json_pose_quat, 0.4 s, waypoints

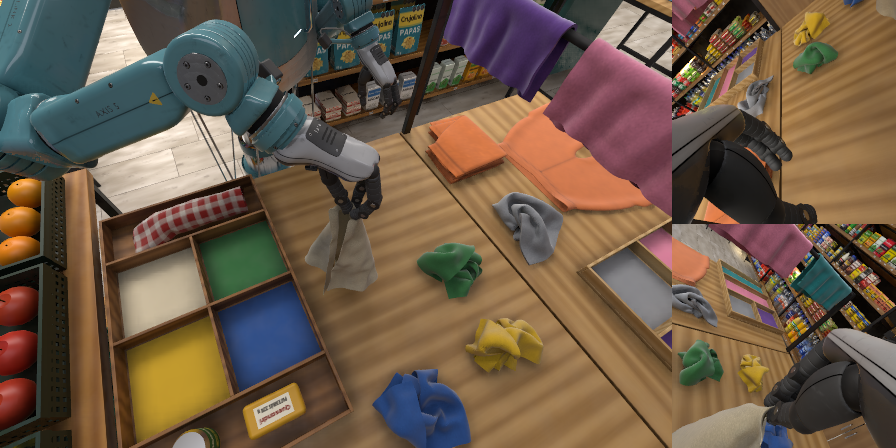R 505 -311 1049, 20 5 -98, 94 28 20, 0, tips 11 40 125, 21 48 125, 4 52 126. L 349 75 903, 0 0 -100, -99 13 0, 49, tips 15 -15 124, 21 -79 125, 4 -79 125. Base. Camera 605 -533 1379, -26 47 -85, 84 54 4
{"right": {"position": [0.505, -0.311, 1.049], "rotation": [0.063, 0.594, 0.798, 0.080], "gripper": 0.000, "thumb": [0.011, 0.040, 0.125], "index": [0.021, 0.048, 0.125], "middle": [0.004, 0.052, 0.126]}, "left": {"position": [0.349, 0.075, 0.903], "rotation": [0.002, -0.659, 0.752, -0.001], "gripper": 0.049, "thumb": [0.015, -0.015, 0.124], "index": [0.021, -0.079, 0.125], "middle": [0.004, -0.079, 0.125]}, "base": [0.000, 0.000, 0.000]}

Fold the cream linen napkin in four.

{"right": {"position": [0.491, -0.289, 1.063], "rotation": [0.075, 0.641, 0.758, 0.093], "thumb": [0.017, 0.064, 0.116], "index": [0.019, 0.034, 0.118], "middle": [0.005, 0.043, 0.122]}, "left": {"position": [0.349, 0.074, 0.903], "thumb": [0.015, -0.014, 0.124]}}
